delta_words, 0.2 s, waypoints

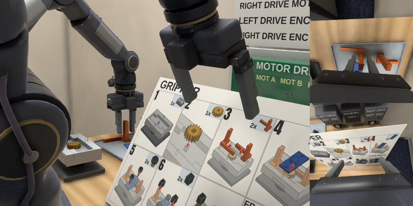R 94 108 495, 33 91 26, 61 0 -79, 110. L -92 335 1079, 0 100 0, 86 0 51, 35. Base. Camera 379, 0 22 98, 100 -1 0

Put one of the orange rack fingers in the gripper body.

R right 0 L down 5 near 1 tipaway 0 open 7 B500500500
